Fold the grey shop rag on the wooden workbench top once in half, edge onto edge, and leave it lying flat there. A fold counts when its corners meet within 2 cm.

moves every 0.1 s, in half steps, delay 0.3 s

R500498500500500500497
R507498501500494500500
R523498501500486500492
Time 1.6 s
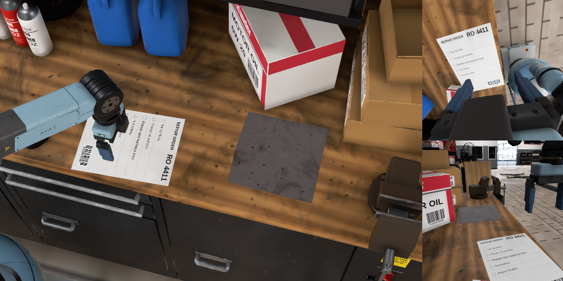C563 R428900458500600500473500404094e344818390

R541500500500476500500
R556500502500468500487
R563502502500464500500
R564502501500462500495
R564502501500462500500
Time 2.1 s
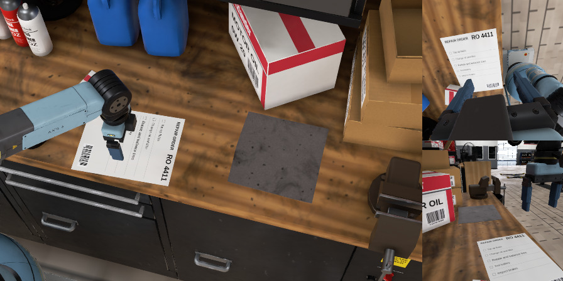C563 R436901458500600500489500401081e349818393

R566502502500462500495
R566502502501462498500
R564504501501462498496
R562502500498462499500
R564504501498462499495
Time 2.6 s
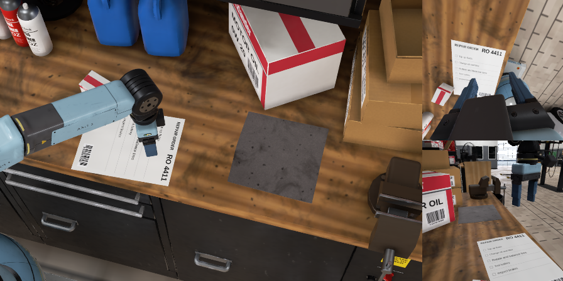C563 R452902459499600500521500402071e359821399

R564504504500462500500
R566504502500462500495
R564504501501462498500
R562504500501462498500
R563504502500462500500
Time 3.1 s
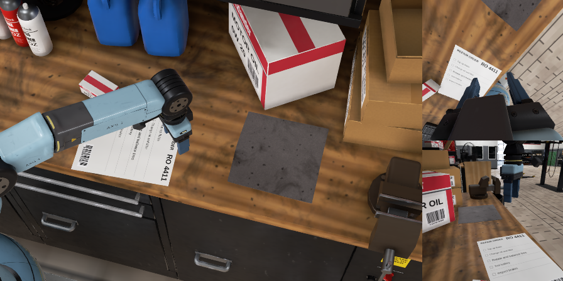C563 R471903459499600500556500417057e376827405

R566504502500462500500
R564504501500462500500
R564506501501464498497
R563506502501464498500
R564506501498462499500
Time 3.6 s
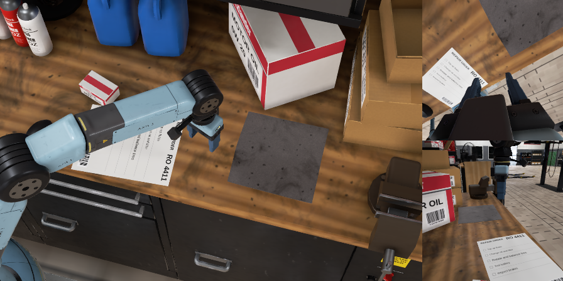C563 R489905459499600500582500442057e391835407

R556504502498466499500
R543504501501474498500
R526500500501484498500
R512500502500492500500
R502496501
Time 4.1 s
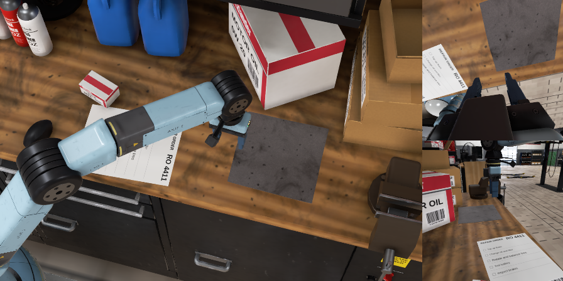C563 R503907460500600500595500468054e403843409

hold
hold
hold
hold
R497494500
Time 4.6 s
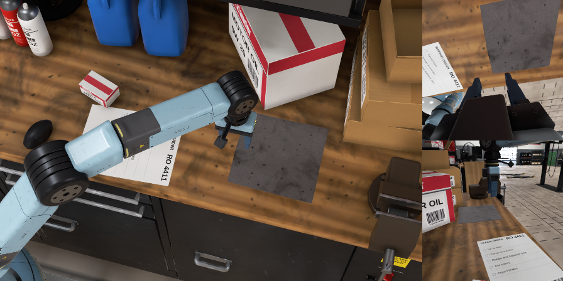C563 R506907460500600500596500473054e407845409

hold
hold
hold
R504518511
R509540523
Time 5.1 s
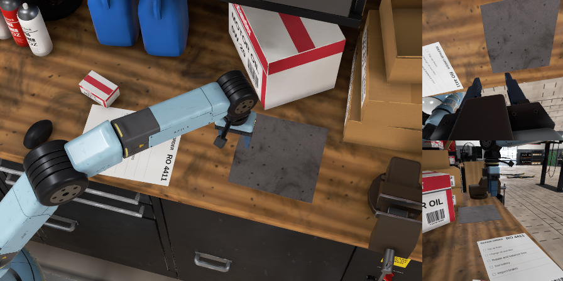C563 R506907460500600500596500473054e406845409

R516564531
R517576532e524530527
R516586528500502500500
R511586525
R507574514
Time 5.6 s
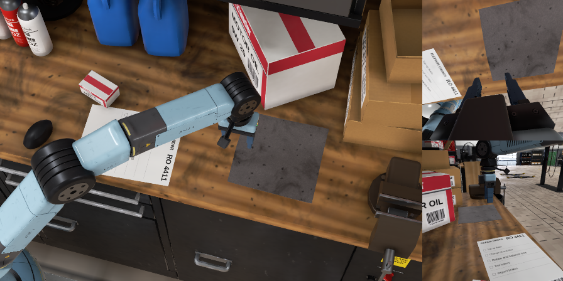C563 R509920466500600500596500473054e411850413

R504558508
R500542503
R500530503
R499516502
R497510500
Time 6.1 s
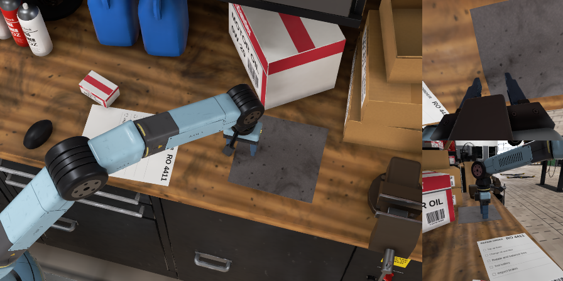C563 R511938469500600500596500473054e416855417

R498504499
hold
R500498500
hold
R500498500500500500490
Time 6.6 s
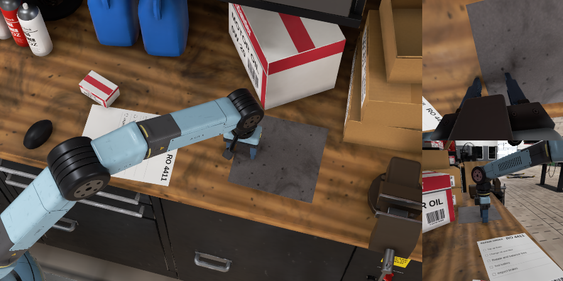C563 R511942469500600500596500473054e416856417

R503500500
R507502498500500500479
R508502496
R507502498500500500490
R507502498500500500490
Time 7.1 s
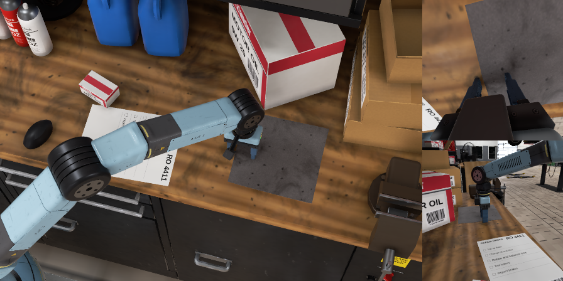C563 R512942469500600500596500473044e417856417

R510502498500500500490
R510502498500500500490
R507502498500500503490
R507502498500500503490
R508502496500500500490
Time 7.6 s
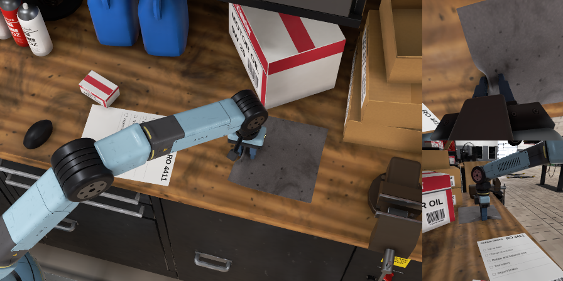C563 R514942468501600500596499473023e418858417

R506502499500500500490
R500502500500500500494
R500502500500500500493
R499498502500500500495
R502484501501500498500
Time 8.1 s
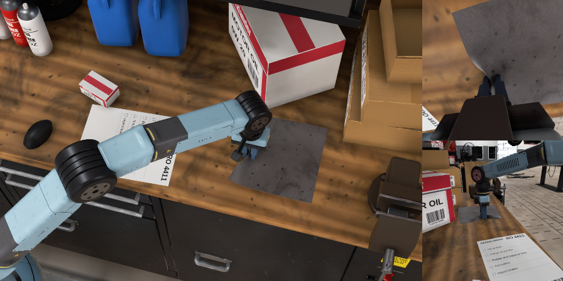C563 R516942468500600500596500473010e420859417

R504466498502500494500
R512446495503500490500
R522436492505500488500
R534434490505500488500
R545438486503500487500
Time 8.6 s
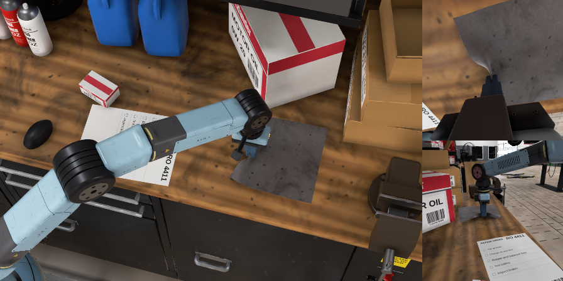C563 R518936467504600501596496473003e418857416

R554450482503500487500
R552466484505500488500
R534482490
hold
hold
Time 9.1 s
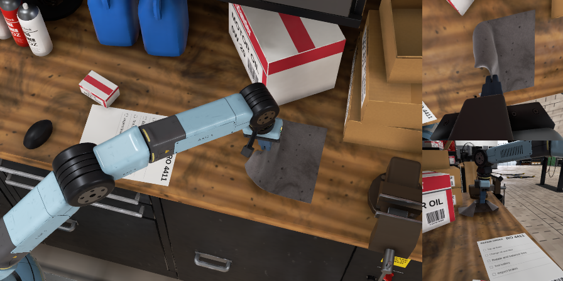C563 R530922463515599505595487472003e420859414

hold
hold
hold
hold
hold
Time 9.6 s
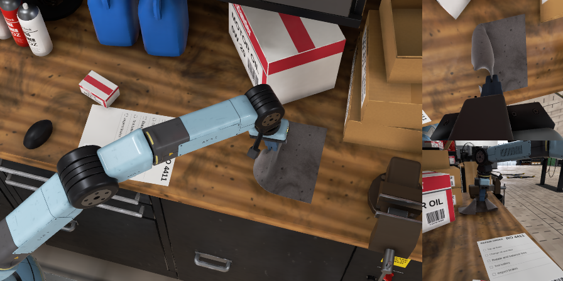C563 R531921463516599506595486472003e421859413

hold
hold
hold
hold
hold
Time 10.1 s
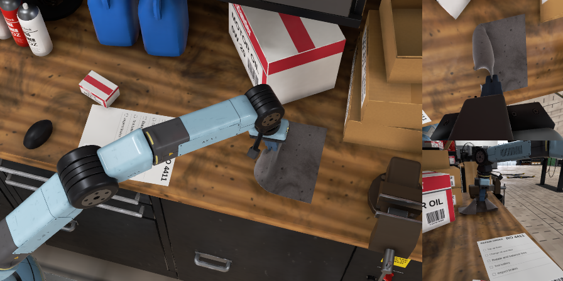C563 R531921463516599506595486472003e421859413

hold
hold
hold
hold
R519502495501500496500
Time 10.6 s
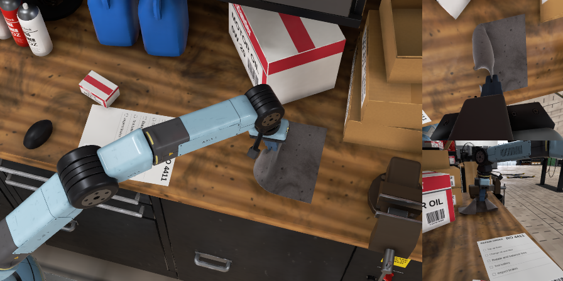C563 R531921463516599506595486472003e421859413

R541508487501500493500
R556522482502500491500
R559532481503500490500
R559546481503498490500
R555552483503498490500
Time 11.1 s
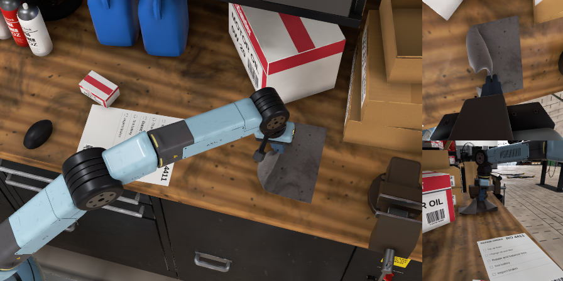C563 R539924461520598507594483472003e425864413

R543552486504500493500
R529542490502500494515
R514520496502500494500
R506502499502500494529
R503492500502500494500
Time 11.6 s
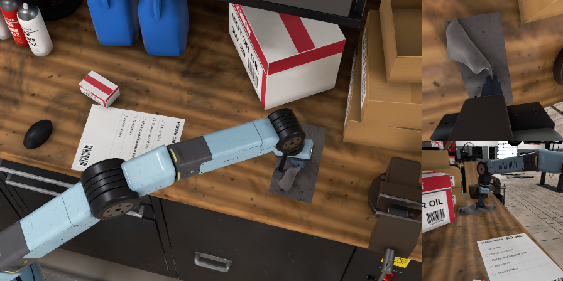C563 R552937457527596509593477472003e433873411

R504496498502500494525
R514494496501500493500
R524494496501500493500
R537496499502500491500
R546494501502500491500
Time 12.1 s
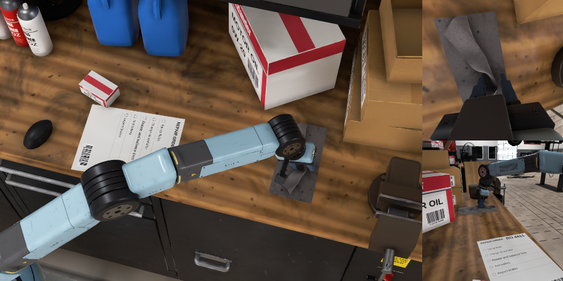C563 R553938456531594511592473472040e432872410

R551492508504500493500
R548492511502500494500
R526474503501500496500
R495458493
R460452480495500512500
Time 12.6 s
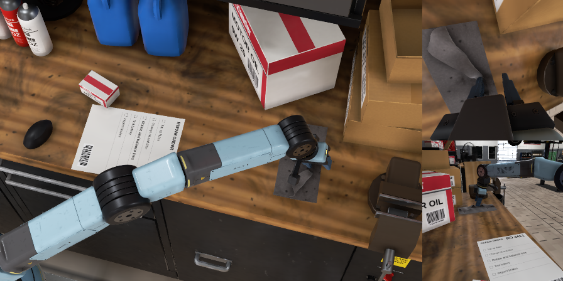C563 R566937457538592513590467471042e439884412

R437466476491500526500
R434482477490500531500
R441488480491500526500
R463496488494500516500
R485496496
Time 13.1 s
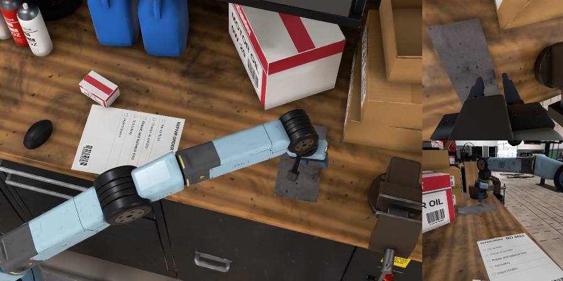C563 R557929453525596509594478473042e437880411

hold
hold
R494470498500500497513
R488442495500500497522
R471416491
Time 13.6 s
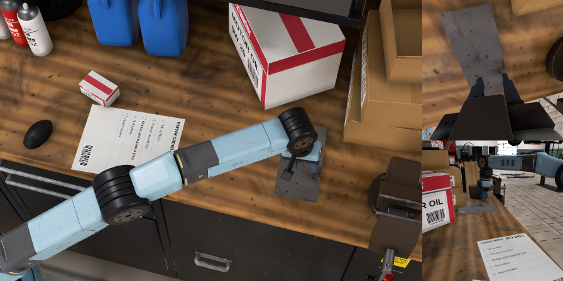C563 R552928451518598506595484473042e437880411

R456412487500500503524
R437408482
R431422480
R436436481
R450456485
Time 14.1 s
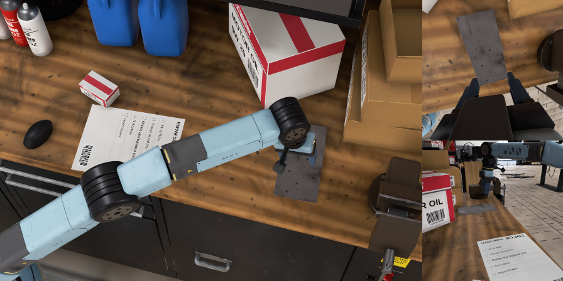C563 R544909448518598506595484473070e429867408

R472476493
R488488498
hold
hold
hold
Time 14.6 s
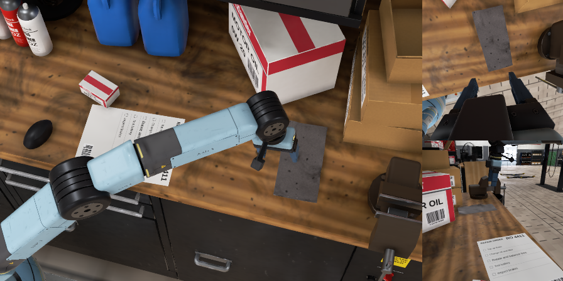C563 R533899445519598506595484473070e418854404

hold
hold
hold
hold
hold
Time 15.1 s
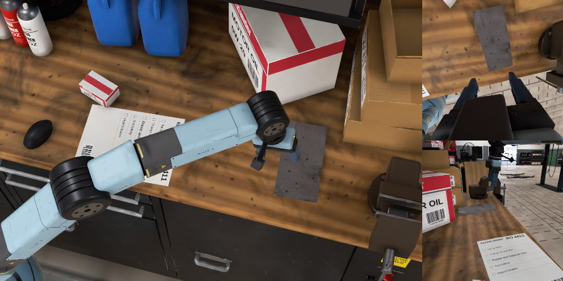C563 R533900445518598506595484473070e418854404

hold
hold
hold
hold
hold
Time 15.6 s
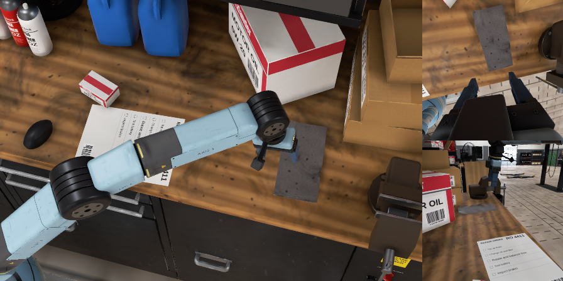C563 R533900445518598506595484473070e418854404

hold
hold
hold
hold
hold
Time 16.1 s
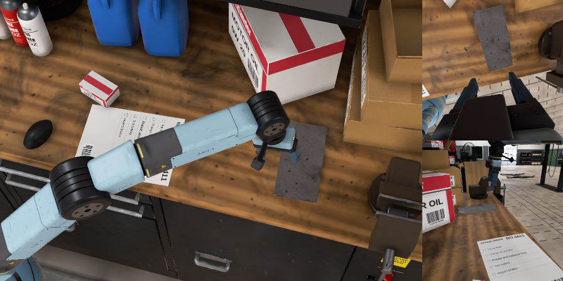C563 R533900445518598506595484473070e418854404

done
